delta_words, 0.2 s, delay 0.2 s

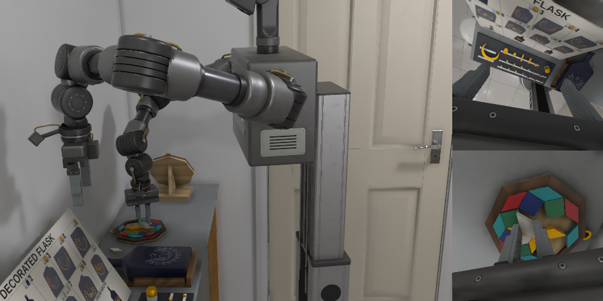R -311 759 1654, 0 100 0, -94 0 -34, 20. L -338 419 1087, 0 100 0, -10 0 99, 110. Base. Camera 814, -1 29 96, 100 3 0

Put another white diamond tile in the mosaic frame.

R right 1 down 11 tipaway 0 close 5 L right 0 B500500500
